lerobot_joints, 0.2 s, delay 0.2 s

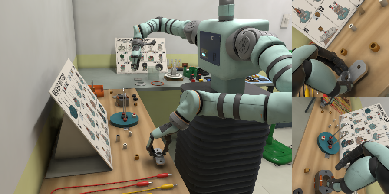R joints 63 87 -55 131 107 -54 11, 399 -189 187, 0 0 -100, 47 88 1, 12, tips 13 22 105, 13 56 106, 6 37 62. L joints 13 75 -31 127 48 -67 75, 409 324 30, 0 4 -100, -100 5 0, 19, tips 13 -24 104, 20 -55 105, 6 -56 105. Torso joints 230. Base. Camera 591 884 452, -21 -91 -36, -98 21 4
{"right_j1.pos": 62.6, "right_j2.pos": 87.3, "right_j3.pos": -55.2, "right_j4.pos": 131.4, "right_j5.pos": 107.2, "right_j6.pos": -54.1, "right_j7.pos": 11.2, "right_grip.pos": 15, "right_thumb_x.pos": 12.7, "right_thumb_y.pos": 21.8, "right_thumb_z.pos": 104.9, "right_index_x.pos": 13.2, "right_index_y.pos": 56.2, "right_index_z.pos": 105.7, "right_middle_x.pos": 5.6, "right_middle_y.pos": 36.6, "right_middle_z.pos": 62.1, "left_j1.pos": 12.7, "left_j2.pos": 75.4, "left_j3.pos": -30.6, "left_j4.pos": 127.4, "left_j5.pos": 47.7, "left_j6.pos": -67.1, "left_j7.pos": 75.4, "left_grip.pos": 23, "left_thumb_x.pos": 12.7, "left_thumb_y.pos": -24.1, "left_thumb_z.pos": 104.3, "left_index_x.pos": 20.2, "left_index_y.pos": -54.8, "left_index_z.pos": 105.3, "left_middle_x.pos": 5.6, "left_middle_y.pos": -56.1, "left_middle_z.pos": 105.5, "t1.pos": 230.1, "forward.pos": 0.0, "left.pos": 0.0, "turn_left.pos": 0.0}

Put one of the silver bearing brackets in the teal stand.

{"right_j1.pos": 62.6, "right_j2.pos": 87.3, "right_j3.pos": -55.2, "right_j4.pos": 131.4, "right_j5.pos": 107.2, "right_j6.pos": -54.1, "right_j7.pos": 11.1, "right_grip.pos": 15, "right_thumb_x.pos": 12.6, "right_thumb_y.pos": 21.9, "right_thumb_z.pos": 104.9, "right_index_x.pos": 13.2, "right_index_y.pos": 56.2, "right_index_z.pos": 105.7, "right_middle_x.pos": 5.6, "right_middle_y.pos": 36.7, "right_middle_z.pos": 62.2, "left_j1.pos": 27.3, "left_j2.pos": 67.5, "left_j3.pos": -34.0, "left_j4.pos": 132.6, "left_j5.pos": 58.9, "left_j6.pos": -90.1, "left_j7.pos": 86.1, "left_grip.pos": 5, "left_thumb_x.pos": 13.6, "left_thumb_y.pos": -29.5, "left_thumb_z.pos": 102.3, "left_index_x.pos": 19.9, "left_index_y.pos": -52.4, "left_index_z.pos": 104.7, "left_middle_x.pos": 5.5, "left_middle_y.pos": -51.2, "left_middle_z.pos": 104.3, "t1.pos": 230.1, "forward.pos": 0.0, "left.pos": 0.0, "turn_left.pos": 0.0}
